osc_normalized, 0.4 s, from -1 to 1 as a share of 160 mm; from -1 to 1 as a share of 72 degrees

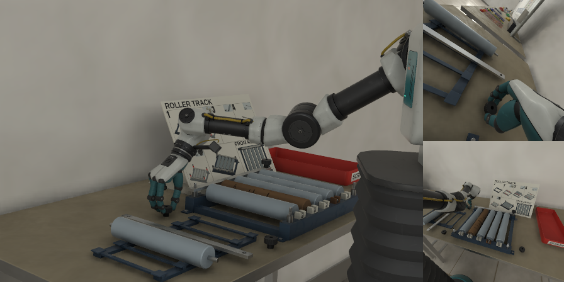R 606 -309 26, 0 0 -100, 65 76 0, 24, tips 17 28 125, 25 67 125, 7 67 125, -10 43 56, -22 41 51. Base. Camera 327 1306 532, 10 -98 -19, -99 -11 5

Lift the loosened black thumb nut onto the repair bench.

[0.005, -0.006, 0.117, 0.000, 0.000, 0.000, -0.12, 0.001, -0.113, 0.002, -0.005, 0.111, 0.002, 0.000, 0.121, 0.001, 0.008, -0.021, 0.020, 0.004, -0.012, 0.031, 0.000, 0.000, 0.000]
